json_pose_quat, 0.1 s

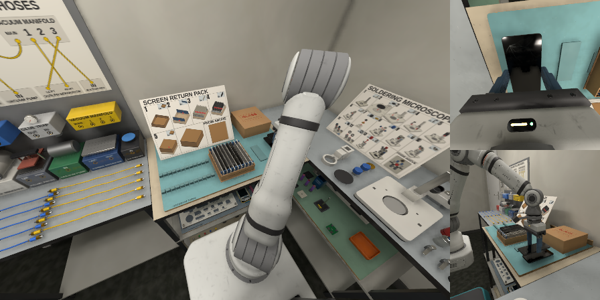R 422 -378 74, 0 0 -100, 0 100 0, 67. Base. Head -23 46. Camera -2 119 612, 64 -27 -72, -39 -92 0
{"arm": {"position": [0.422, -0.378, 0.074], "rotation": [0.001, -0.001, 1.000, 0.000], "gripper": 0.067}, "base": [0.000, 0.000, 0.000], "head": [-0.399, 0.809]}

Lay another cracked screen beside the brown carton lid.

{"arm": {"position": [0.423, -0.378, 0.099], "rotation": [0.001, 0.002, 1.000, 0.000], "gripper": 0.059}}
